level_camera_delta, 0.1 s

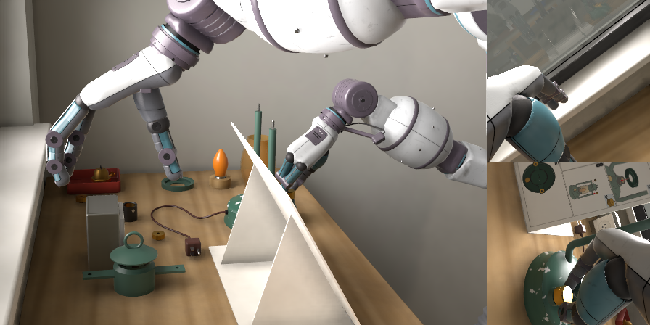R 116 523 1449, -36 88 29, -64 -1 -77, 10, tips 19 36 153, 23 78 154, 9 56 78. L -157 288 862, -1 100 0, 99 1 11, 119, tips 21 14 152, 30 -130 154, 6 -130 154. Base. Camera 598, 1 30 95, 100 -3 0

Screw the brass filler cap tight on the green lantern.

R502500500501500499490t509524493i503480493m500499501 L501500500500500500500t500500500i500500500m500500500 B500500500
